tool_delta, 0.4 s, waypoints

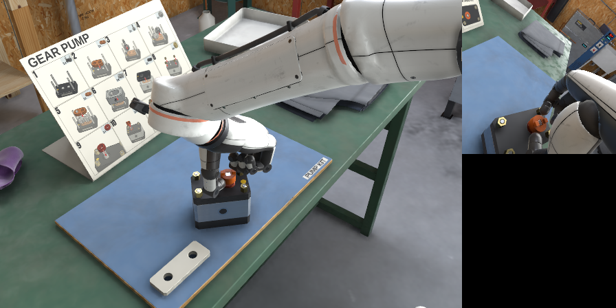R -3 600 633, 0 100 0, 61 -1 79, 22, tips 24 36 155, 24 97 156, 9 63 99, -14 60 86, -31 56 79. Base. Camera 708, 0 64 77, 100 0 0

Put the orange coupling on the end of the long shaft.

R500500491500500500501t500500500i499502501m500499507r500497507l501499504 B500500500
